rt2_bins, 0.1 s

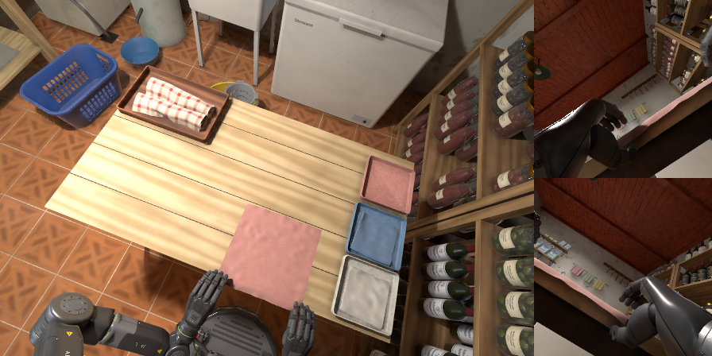R 366 -102 2, 94 13 -31, 31 4 95, 44, tips 15 17 124, 21 76 125, 4 76 125, -12 77 122, -28 79 110. L 364 138 1, 94 -14 -31, -31 7 -95, 44, tips 15 -17 125, 21 -76 125, 4 -76 125, -13 -77 122, -27 -78 110. Base. Camera 377 81 858, 39 5 -92, 35 -93 9

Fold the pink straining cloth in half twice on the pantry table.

0 128 128 131 128 128 128 138 128 128 128 128 128 128 128 128 128 128 128 128 128 128 128 128 128 131 128 128 128 139 128 128 128 128 128 128 128 128 128 128 128 128 128 128 128 128 128 128
